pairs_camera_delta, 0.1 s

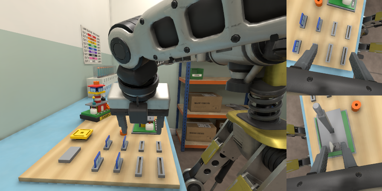R 16 45 634, -3 95 -30, -100 -1 5, 30. L -4 79 340, 3 74 67, 100 1 -6, 72. Base. Camera 274, 0 -98 -22

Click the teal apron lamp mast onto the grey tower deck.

R: position x=+1 y=-24 z=+9 rotation rx=+0.0 ry=+0.7 rz=+0.2 | L: rotation rx=+0.0 ry=-0.1 rz=+0.1 | base forward=+0 left=+0 turn_left=+0.0
